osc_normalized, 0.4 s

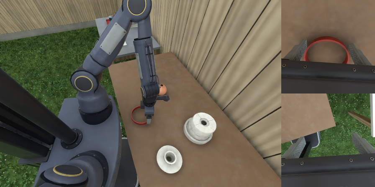R 375 -424 255, 0 0 -100, 0 -100 0, 110. L 330 148 27, 0 0 -100, -9 -100 0, 98. Base. Camera 265 -208 681, 4 61 -79, 100 -8 -2

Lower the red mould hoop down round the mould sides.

[0.000, 0.000, 0.000, 0.000, 0.000, 0.000, -1.00, -0.001, 0.002, 0.027, 0.000, 0.000, 0.000, -0.79, 0.000, 0.000, 0.000]
